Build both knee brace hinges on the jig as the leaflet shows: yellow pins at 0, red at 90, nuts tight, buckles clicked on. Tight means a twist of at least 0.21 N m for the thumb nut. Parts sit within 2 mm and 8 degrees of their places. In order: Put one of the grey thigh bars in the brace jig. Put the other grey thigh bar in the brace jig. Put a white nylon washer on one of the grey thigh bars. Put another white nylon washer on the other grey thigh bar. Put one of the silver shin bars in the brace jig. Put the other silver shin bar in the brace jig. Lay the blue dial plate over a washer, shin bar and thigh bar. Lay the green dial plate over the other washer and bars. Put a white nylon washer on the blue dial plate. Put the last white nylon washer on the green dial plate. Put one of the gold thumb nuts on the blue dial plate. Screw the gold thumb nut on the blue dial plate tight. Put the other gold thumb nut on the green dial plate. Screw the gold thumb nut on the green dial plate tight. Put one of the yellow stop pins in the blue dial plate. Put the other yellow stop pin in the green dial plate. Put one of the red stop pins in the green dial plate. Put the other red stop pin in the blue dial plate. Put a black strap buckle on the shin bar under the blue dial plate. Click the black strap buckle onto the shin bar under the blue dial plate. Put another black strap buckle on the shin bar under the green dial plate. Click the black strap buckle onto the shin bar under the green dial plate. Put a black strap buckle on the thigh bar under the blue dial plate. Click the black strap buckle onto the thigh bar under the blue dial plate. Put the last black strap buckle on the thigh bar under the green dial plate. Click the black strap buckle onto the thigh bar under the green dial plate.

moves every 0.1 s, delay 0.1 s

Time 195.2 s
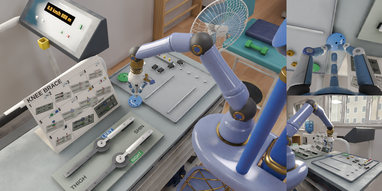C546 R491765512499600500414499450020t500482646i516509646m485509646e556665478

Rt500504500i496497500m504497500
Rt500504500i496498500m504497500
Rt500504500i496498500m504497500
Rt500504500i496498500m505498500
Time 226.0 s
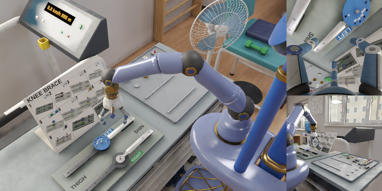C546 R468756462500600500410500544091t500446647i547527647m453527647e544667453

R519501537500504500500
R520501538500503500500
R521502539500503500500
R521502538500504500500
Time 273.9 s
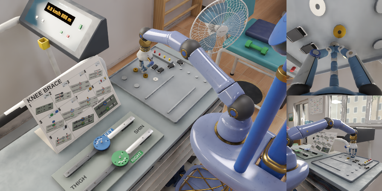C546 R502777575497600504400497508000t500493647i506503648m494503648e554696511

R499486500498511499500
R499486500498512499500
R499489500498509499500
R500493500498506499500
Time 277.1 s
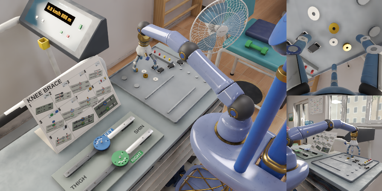C546 R501770575499600500404499529121t500429647i559534648m441534648e553699511

R500501500t500502499i499500498m500500498
Rt500503499i498499499m502499499
Rt500504500i498499500m503498500
Rt500501500i498499500
Rt500504501i493496501m507496501
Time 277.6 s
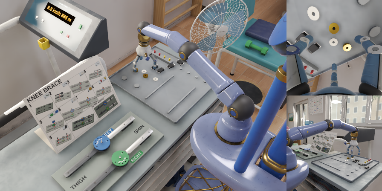C546 R501771575499600500404499529115t500434646i557533647m444532647e553699511

Rt500499500i499499500m501500500
Rt500504500i495497500m505497500
R501500500t500501500i499499500m500500499
Rt500505500i496498500m503498500
Rt500504500m503498500
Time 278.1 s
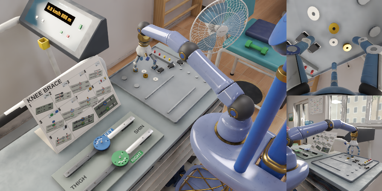C546 R501771575499600500404499529106t500437647i552530647m448530647e553699511

R500500500t500505500
Rt500504500
Rt500499500
Rt500502500i494497500m505497500
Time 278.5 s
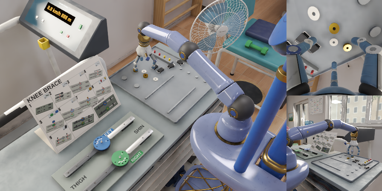C546 R501771575499600500404499529098t500442647i549529647m451528647e553699511

Rt500501500i499499500m501500500
Rt500503500i498498500m503499500
Rt500502500i498499500m502499500
R500500500t500504500i496498500m504498500
Rt500504500i496498500m504497500
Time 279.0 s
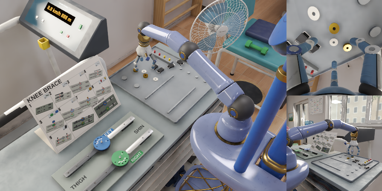C546 R501771575499600500404499529091t500444647i546526647m455526647e553699511

Rt500504500i497498500
R500500500t500504500i498499500
Rt500500499i499500500
Rt500503499i495497499m506497499
Rt500502500i499499500m501500500
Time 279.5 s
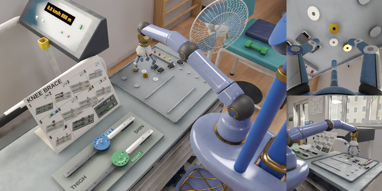C546 R501771575499600500404499529083t500449647i542525647m458524647e553699511

Rt500504501i497498500m503498500
R500500500t500508500i492496499m507496499
R500501500t500504500i496498497m504497496
Rt500505497i497498496m503498496
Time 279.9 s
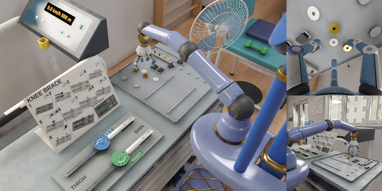C546 R501771575499600500404499529073t500454647i538522646m462522646e553699511

Rt500502500i499499499m500500499
Rt500506499i494497499m505497499
Rt500504496i498499496m502499496
R500500500t500506491i498499494m502499494
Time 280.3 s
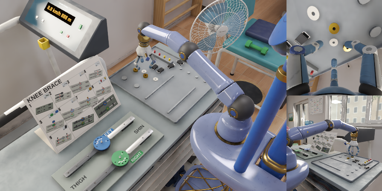C546 R501771575499600500404499529060t500460645i532519643m467518643e553700511

R500502500t500508488i498498492m503499492
R500504500t500509492i493496493m507496493
R500505500t500504500i498499500m502499500
R500507499t500494505i500500498m500500498
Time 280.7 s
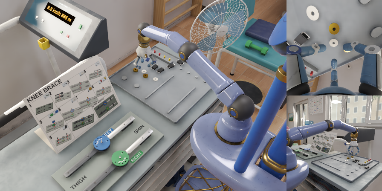C546 R501772575500600500404500529046t500470633i527516635m473516634e553700511

R500509499t500496501i498499498m502499498
R500508500t500500496i498499497m502499497
R500506501t500505495i497498499m503498499
Rt500505497
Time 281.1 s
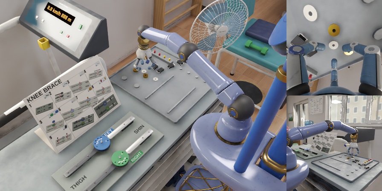C546 R501776575500600500404500529045t500468634i526515633m474515633e552701511

Rt500501500i497498499m503498499
Rt500499500i499500500m501500500
Rt500498500i499499499m501499499
Rt500502499i501500500m499500500
Rt500503500
hold
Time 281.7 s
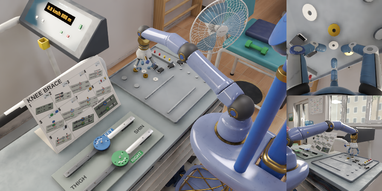C546 R501776575499600500404499529040t500470632i524513632m476513632e552701512

Rt500501500
R500501500
R500503499
R501504499
R501505499
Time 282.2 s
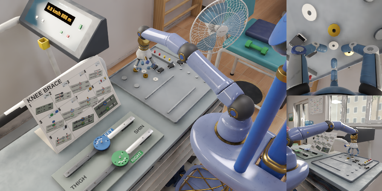C546 R501777575499600500404499529040t500472633i524514632m476514632e552701512

R501505499
R501505499
R501505499
R501505500
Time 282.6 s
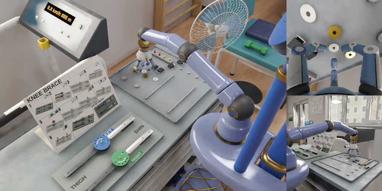C546 R502779574500600500404499529040t500472633i524514632m476514632e552701512

R500505500
R500505500
R500505500
R500505500
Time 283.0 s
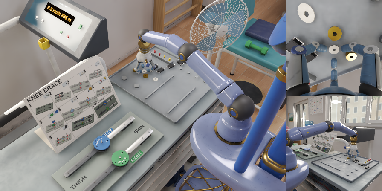C546 R502782574499600500404499529040t500472633i524514632m476514632e552702512

R500504500
R500503500
R500503500
R500503500
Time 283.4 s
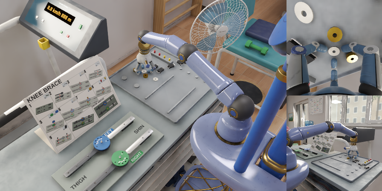C546 R502784574499600500404499529040t500472633i524514632m476514632e552703512

R500502500
R500502500
R500500500
Ri500501501m500501501
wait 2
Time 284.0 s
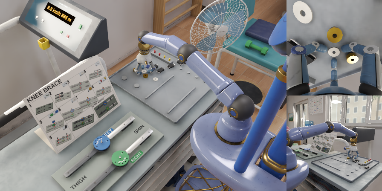C546 R502784574499600500404499529040t500472632i524514632m476514632e552703512

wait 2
Rt500505500i496498500m504498500
hold
Ri496498500m504497500
R500500500t500503500i496498500m504498500
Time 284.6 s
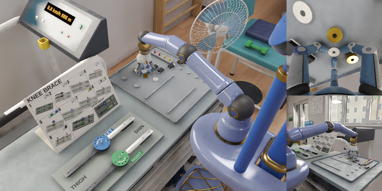C546 R502784574499600500404499529032t500476632i521512632m479512632e552703512

Ri496498500m504498500
Rt500503500i496498500m504498500
R500501500t500503500i496497500m504498500
Rt500501500i501500500m500500501
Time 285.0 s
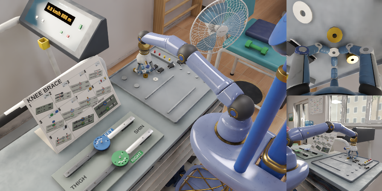C546 R502784574499600500404499529024t500479633i517510633m483510633e552703512

Rt500500499i498498498m502499498
Rt500502498i496497497m504497497
hold
Rt500503499i495498498m504497498
hold
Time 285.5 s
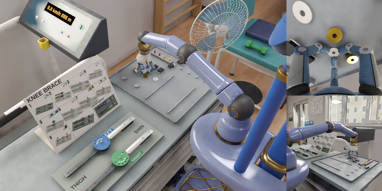C546 R502784574499600500404499529024t500479632i517509632m483510632e552703512

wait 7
R500501500
hold
hold
hold
hold
hold
R500499500
R500498500
R500497500
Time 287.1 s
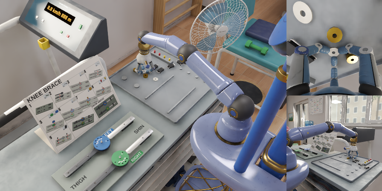C546 R502784574499600500404499529023t500479632i516510632m483509632e552703512

R500495500
R500494500
R500493500i497497498m505497497
R500493500
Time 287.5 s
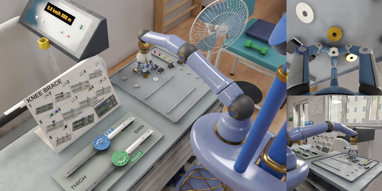C546 R502782574499600500404499529023t500479632i516510632m483509632e552702512

R500493500
R500493500
R500494500
hold
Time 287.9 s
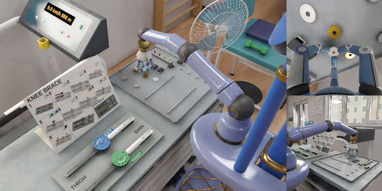C546 R502779574499600500404499529023t500479632i517509632m484510632e552701512

hold
hold
R500499495
R499497490
R499496483
